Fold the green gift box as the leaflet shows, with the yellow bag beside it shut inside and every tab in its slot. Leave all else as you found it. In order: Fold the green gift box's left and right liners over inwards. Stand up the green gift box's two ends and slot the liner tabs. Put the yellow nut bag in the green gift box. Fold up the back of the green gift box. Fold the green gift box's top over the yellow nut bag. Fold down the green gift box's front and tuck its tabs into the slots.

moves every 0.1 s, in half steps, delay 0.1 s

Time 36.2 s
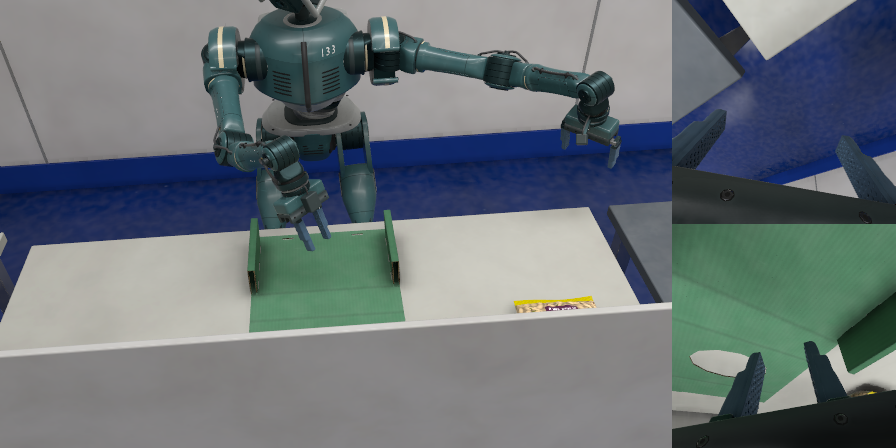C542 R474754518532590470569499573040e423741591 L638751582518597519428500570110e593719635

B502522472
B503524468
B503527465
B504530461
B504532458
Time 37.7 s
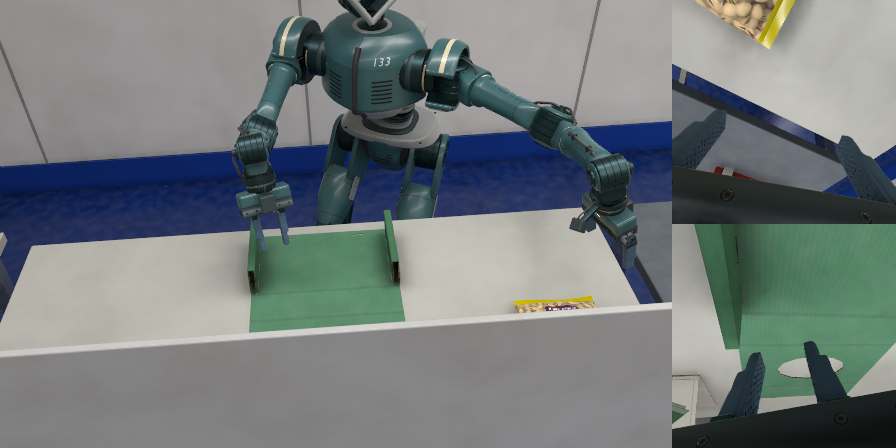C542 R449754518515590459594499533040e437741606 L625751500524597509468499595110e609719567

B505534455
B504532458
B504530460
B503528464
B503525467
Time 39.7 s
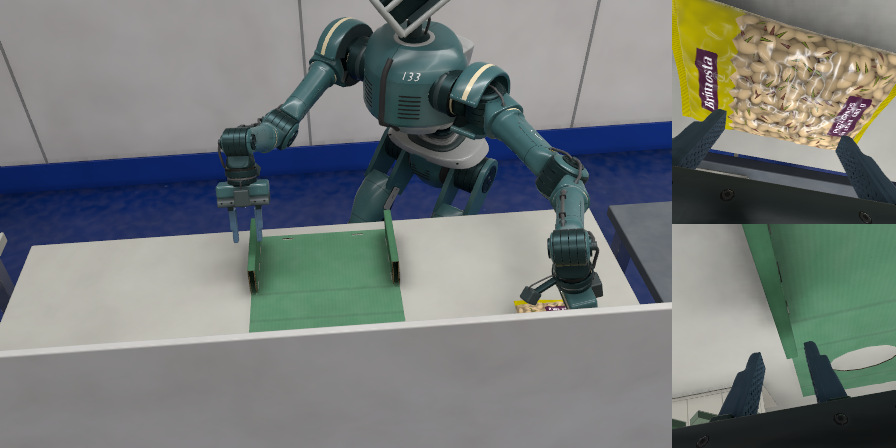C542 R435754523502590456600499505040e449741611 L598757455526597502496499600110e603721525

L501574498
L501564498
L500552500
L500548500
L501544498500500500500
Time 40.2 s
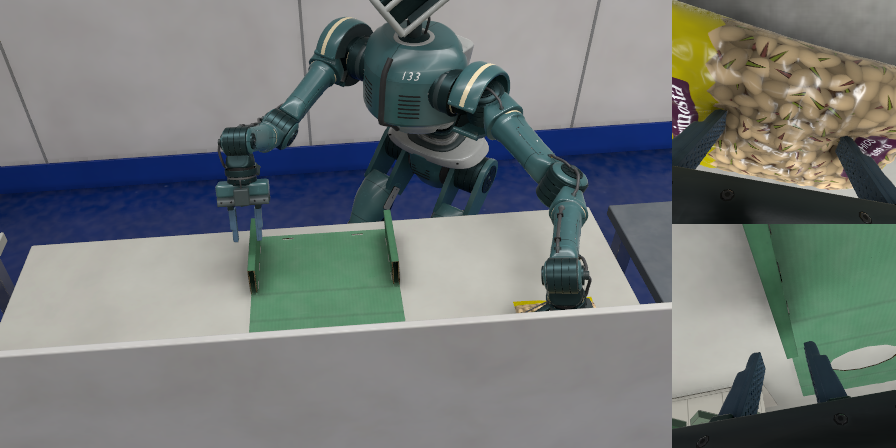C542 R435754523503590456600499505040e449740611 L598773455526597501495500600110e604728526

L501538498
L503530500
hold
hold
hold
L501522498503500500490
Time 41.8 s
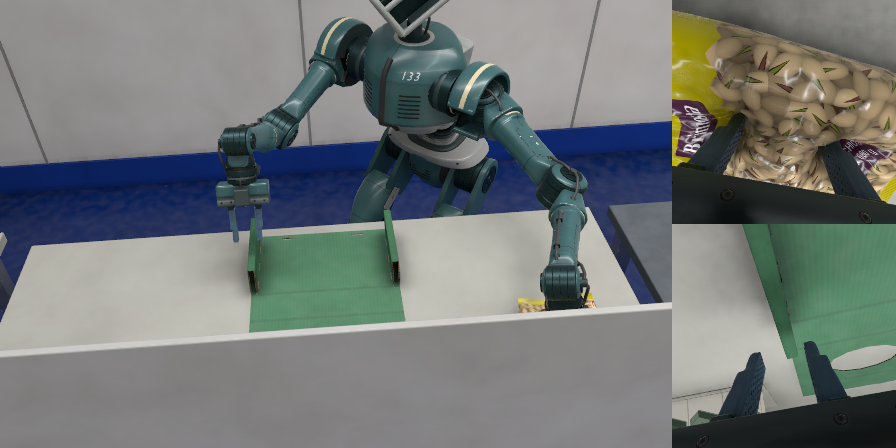C542 R435754523503590456600499505040e449741611 L598777455526597501495500600075e604730526

L501514498502500501490
L501512498502500501490
L503512500501500498490
L503512500501500498490
L503512500501500498490
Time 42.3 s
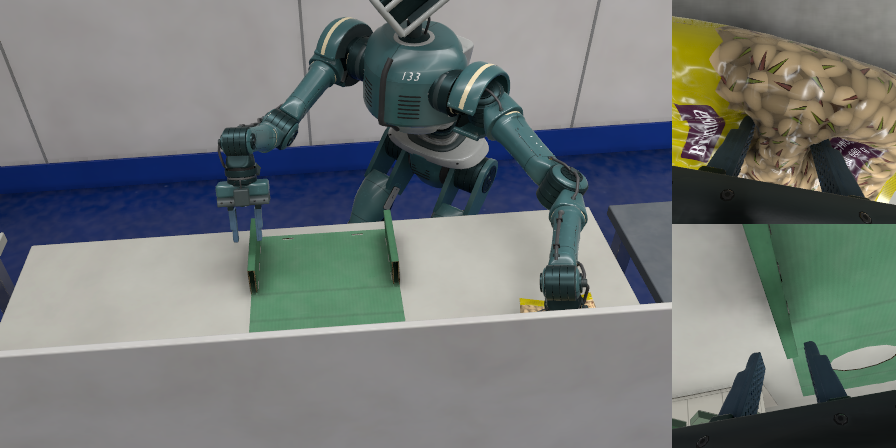C542 R435754523503590456600499505040e449741611 L598777455526597501495501600054e605730526

L503512500500500500490
L503512500500500500490
L503512497500500500490
L503512497501500498490
L503510500501500498490
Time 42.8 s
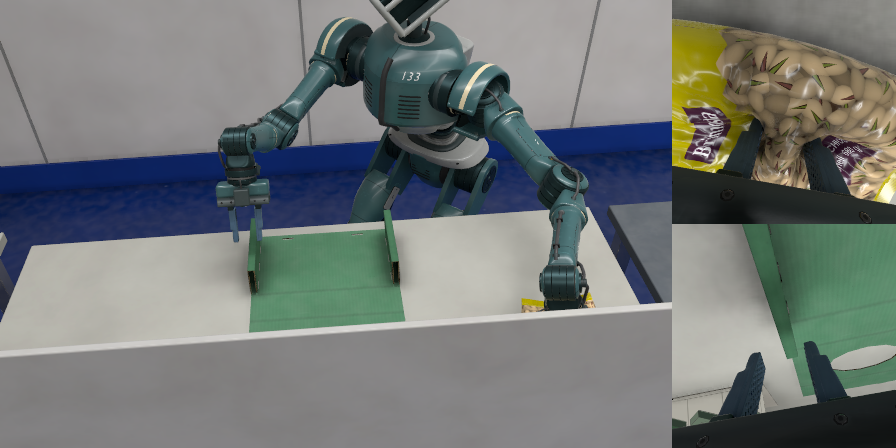C542 R435754523503590456600499505040e449741611 L598777455526597501495501600040e605730526

L503510500500500500490
L503512500500500500490
L501512498501500498490
L501510498501500498490
L501510498502500501490
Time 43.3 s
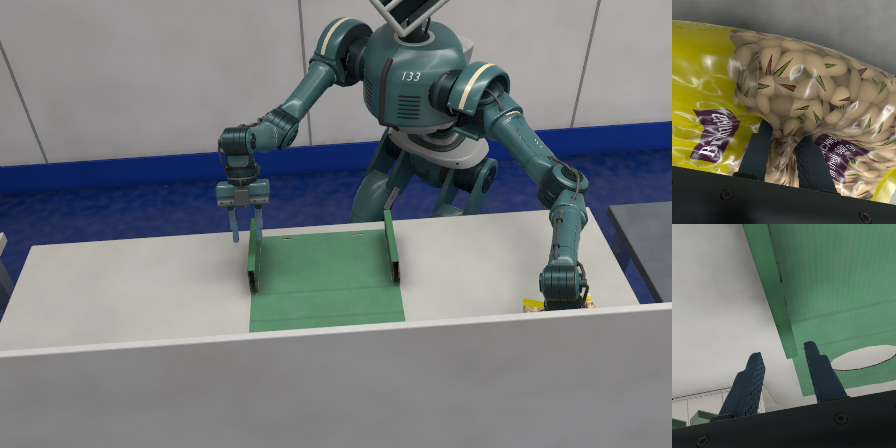C542 R435754523503590456600499505040e449741611 L598777455526597501495500600024e605730526

L501510498502500501490
L501510498500502500490
L501508498500502500491
L501498498500500500493
L501482498500500500493
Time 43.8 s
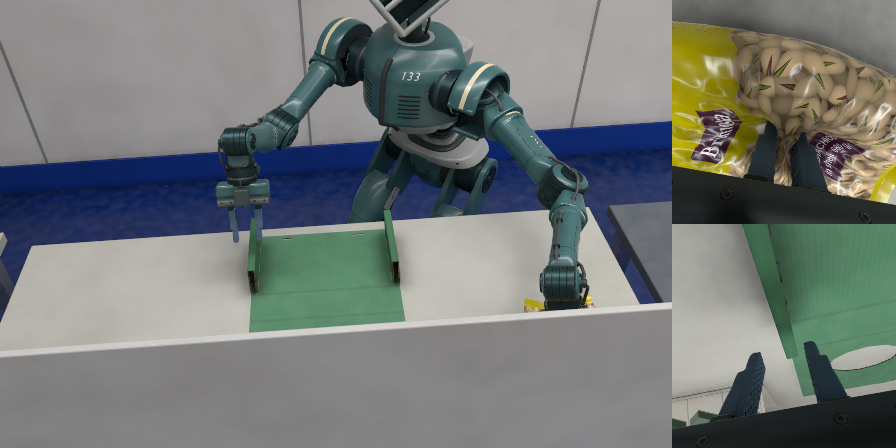C542 R435754523503590456600499505040e449741611 L598777455525597501495500600014e605730526

L501456498500500500494
L500430500500502500494
L486410509500506500495
L471398518500510497500e500464497
L461406524500514497500
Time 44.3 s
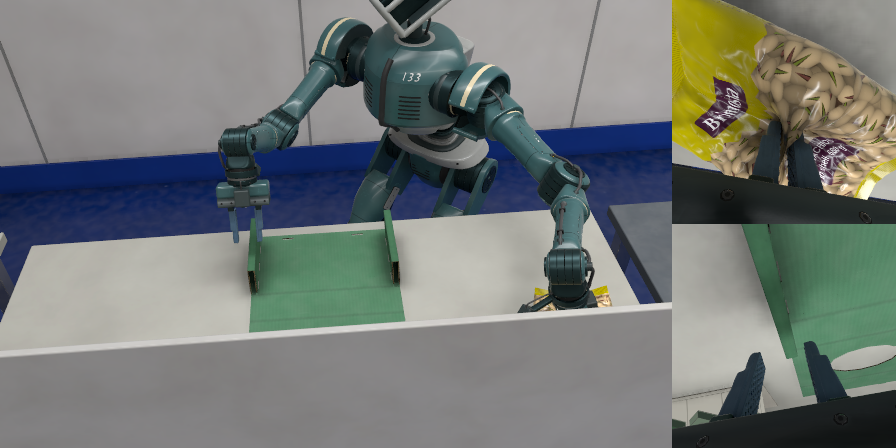C542 R435754523502590456600500505040e449741611 L597765455525597501497500600009e605726526

L454420529500516500500e507470501
Re501502498 L443438535500520500500e514464505
L433452543500524500500e513456506
L423472552500528500500e512470505
L413490557502530501500e505488504
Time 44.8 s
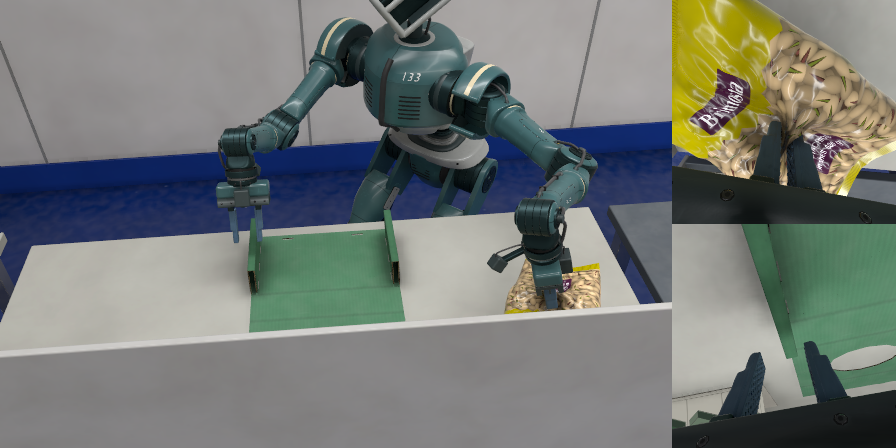C542 R435754523503590456600499505040e449740611 L583745463526597496514501599008e607716527

L404500562503534500500e496496499
L391498567500540500500e482498493
L383498573500542500500e472496489
L382500575502542501500e459484486
L379498575502544501500e451462486
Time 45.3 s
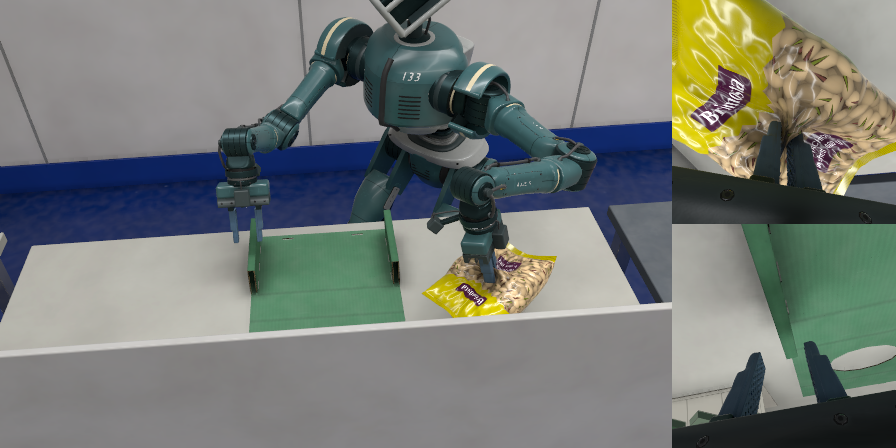C542 R435754523502590456600499505040e449741611 L557745480523596487547500588008e605714526

L378496576502544501500e442460487
L378498576500544500500e435460489
L379498575500544500500e424466490
L382498575502542501500e414476492
L382498575502542501500e409486495
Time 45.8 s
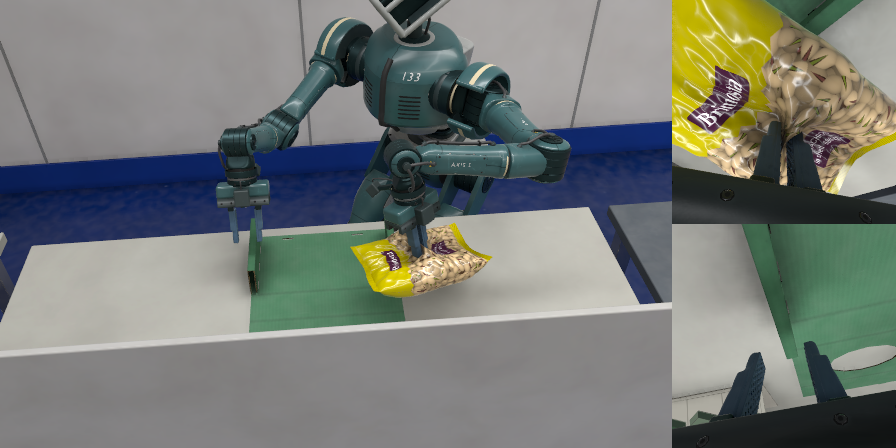C542 R435754523502590456600500505040e449741611 L524746500517596479578500562008e589705522

L387498572500540500500e409488501
L395498565499538502500e413490506
L408496557500534503500e423492510
L417498552502530501500e430492513
L428498546500526500500
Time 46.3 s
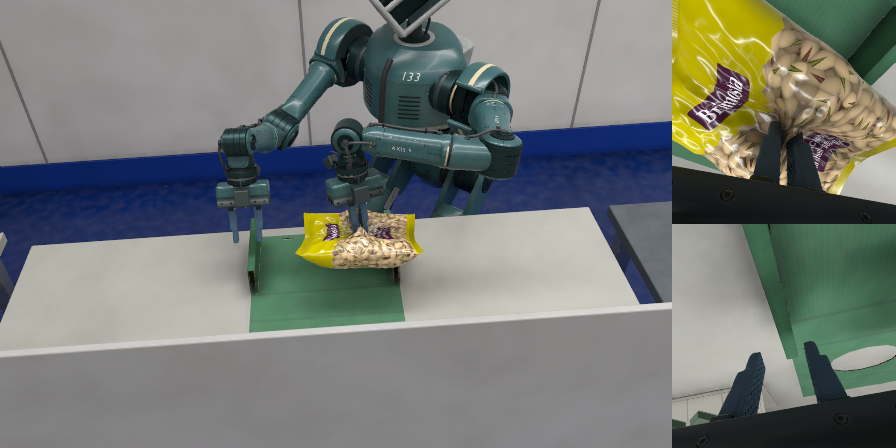C542 R435754523502590456600499505040e449741611 L495746518508597475595500530008e565702522

L438498541499524502500
L450498533499520502500
L458498527500516500500
L466498521500512500500
L474498517499508502500
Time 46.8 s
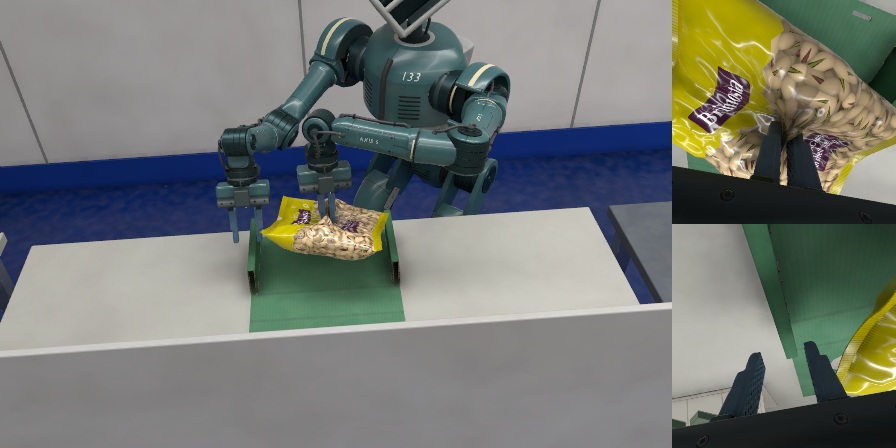C542 R435754523502590456600500505040e449741611 L479747528503597475600499510008e550702526

L486496509499504502500
hold
hold
hold
hold
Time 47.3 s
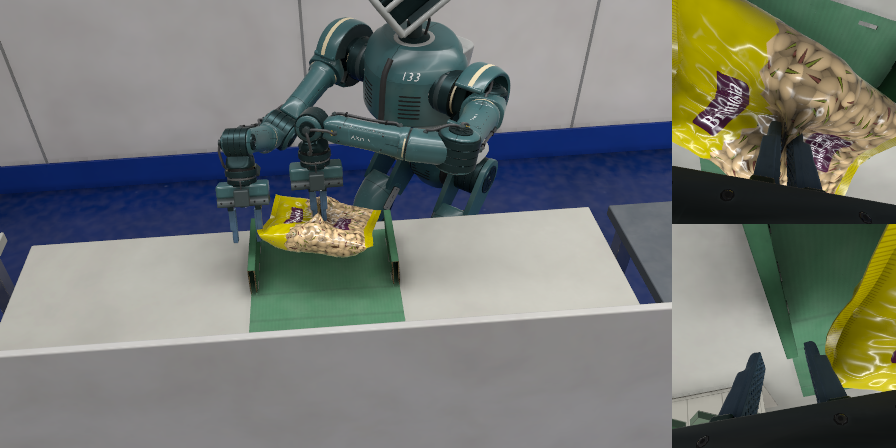C542 R435754523502590456600499505040e449741611 L475747530502597474600500506008e547702527

hold
hold
hold
hold
hold
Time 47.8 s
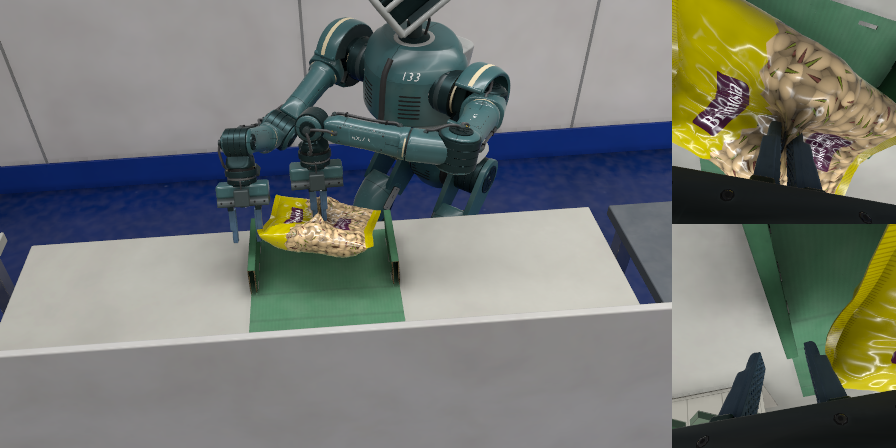C542 R435754523503590456600499505040e449741611 L475747530502597474600500506008e548702527

hold
hold
hold
hold
hold
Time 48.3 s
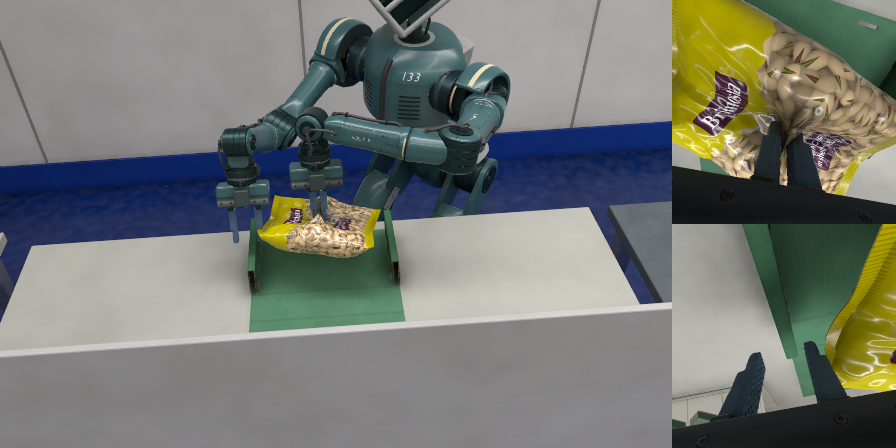C542 R435754523503590456600499505040e449741611 L475747530502597474600500506008e548702527

hold
hold
hold
hold
hold
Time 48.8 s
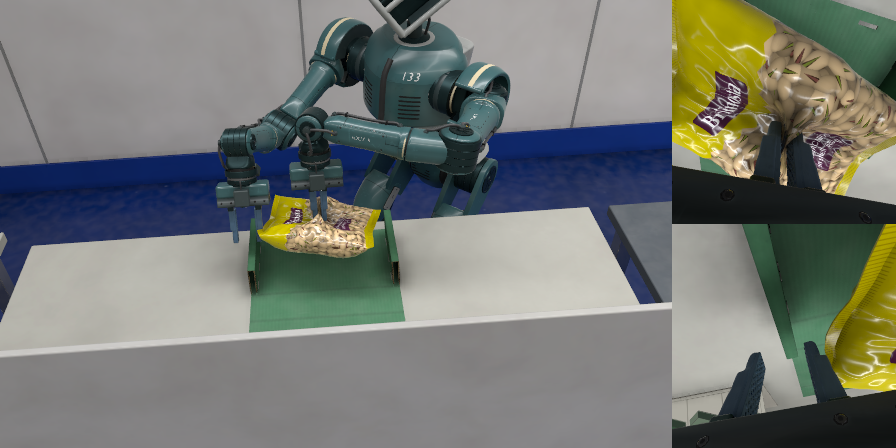C542 R435754523503590456600499505040e449741611 L475747530502597474600500506008e548702527

hold
hold
hold
hold
hold
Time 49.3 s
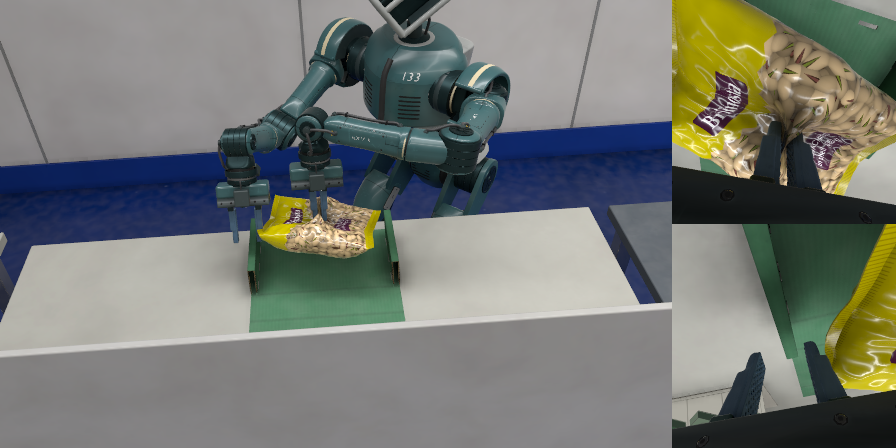C542 R435754523503590456600499505040e449741611 L475747530502597474600500506008e548702527

hold
hold
hold
hold
hold
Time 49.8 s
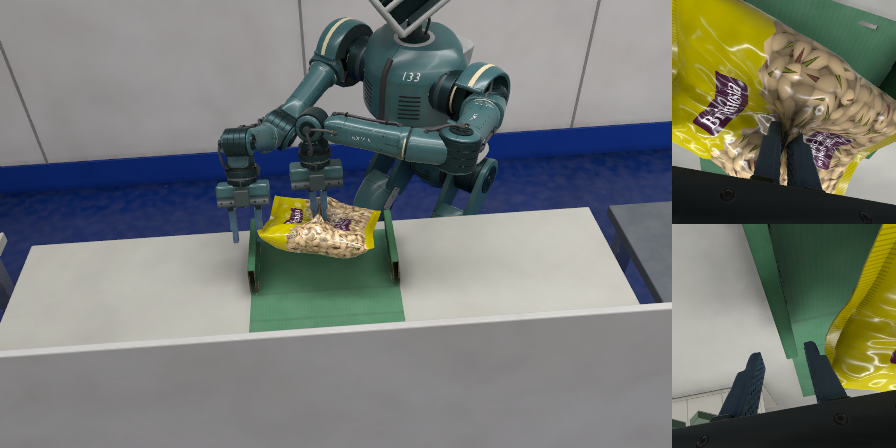C542 R435754523503590456600499505040e449741611 L475747530502597474600500506008e548702527

hold
hold
hold
hold
hold
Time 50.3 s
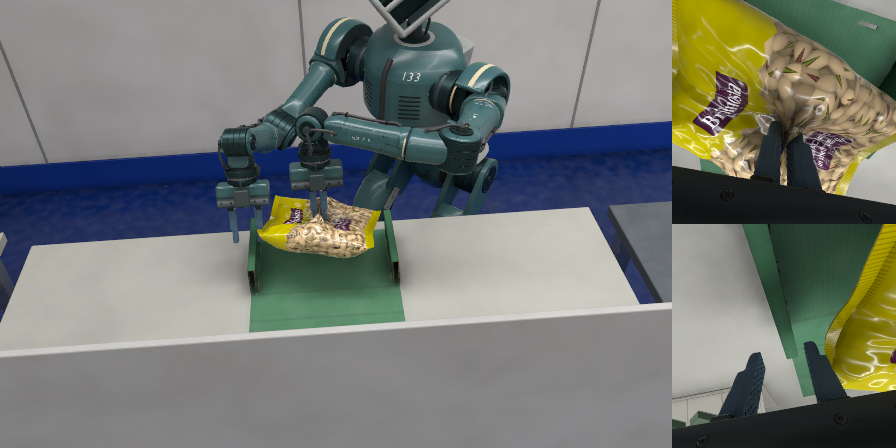C542 R435754523503590456600499505040e449741611 L475747530502597474600500506007e548702527

hold
hold
hold
hold
hold
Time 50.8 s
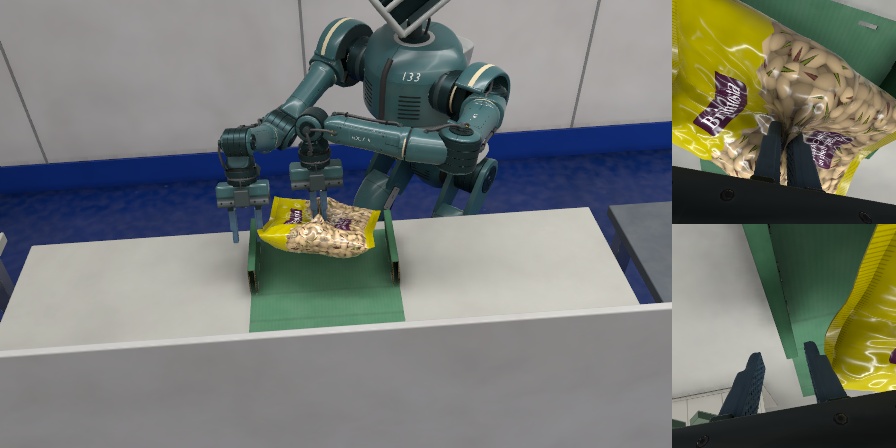C542 R435754523502590456600499505040e449741611 L475747530502597474600500506007e548702527

hold
hold
hold
hold
hold
